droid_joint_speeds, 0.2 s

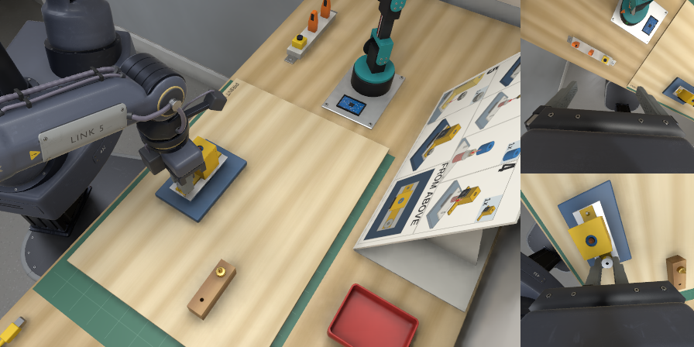R joints 39 40 67 118 -59 71 -173, 383 -167 829, 0 0 -100, 78 -63 0, 20. L joints -8 25 -2 68 -19 89 7, 512 252 1021, 0 0 -100, 0 -100 0, 110. Torso joints 405. Base. Camera 604 -531 1459, -12 53 -84, 98 19 -2

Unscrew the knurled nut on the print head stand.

[0.00, 0.00, 0.00, 0.00, 0.00, 0.00, 0.00, 0.68, 0.00, 0.00, 0.00, 0.00, 0.00, 0.00, 0.00, 0.00, 0.000, 0.000, 0.000, 0.00]
